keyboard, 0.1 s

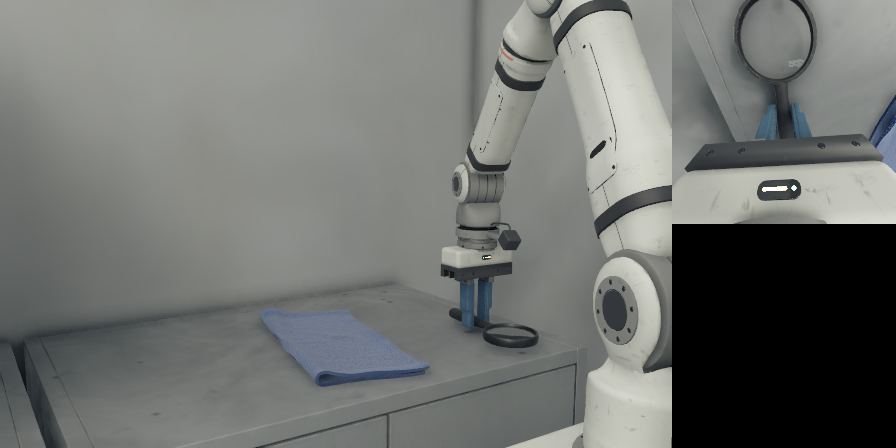R 228 313 1085, 0 100 0, -89 0 -46, 21. Camera 337, 0 14 99, 100 1 0

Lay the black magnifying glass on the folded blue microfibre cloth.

> a11 r14 s1 x8
